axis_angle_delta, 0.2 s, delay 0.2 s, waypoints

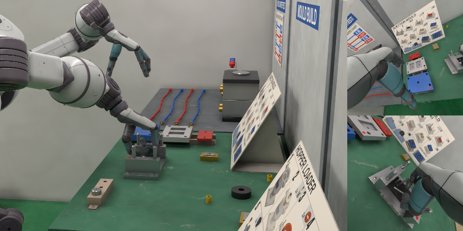R 693 -260 845, 3 -19 -98, 100 4 2, 5, tips 24 41 134, 27 76 135, 9 56 89. L 658 51 1075, 0 0 -100, -100 0 0, 119, tips 21 14 152, 30 -130 154, 6 -130 154. Camera 598 -1798 1381, 12 96 -25, 99 -13 -1

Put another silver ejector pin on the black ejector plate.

right position: 0.1 0.0 -1.8; rotation: 0.99 0.05 -0.12 11.0; gripper: 0.6; thumb: 0.0 -0.1 0.0; index: 0.0 0.1 0.0; middle: 0.0 -0.1 0.4
left position: 0.0 0.0 0.0
